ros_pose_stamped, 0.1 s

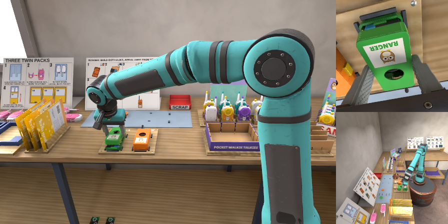R -189 641 50, 17 24 -95, -83 56 0, 57. Base. Camera -413 -143 523, 47 77 -43, 85 -53 -2
pose: {position: {x: -0.1895, y: 0.6409, z: 0.0501}, orientation: {x: -0.462, y: 0.874, z: 0.069, w: 0.134}}
gripper: {position: 0.0574}
base: {forward: 0.0000, left: 0.0000, turn_left: 0.000}

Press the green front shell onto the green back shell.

pose: {position: {x: -0.1911, y: 0.6381, z: 0.0478}, orientation: {x: -0.460, y: 0.872, z: 0.078, w: 0.150}}
gripper: {position: 0.0484}
base: {forward: 0.0001, left: -0.0001, turn_left: 0.000}
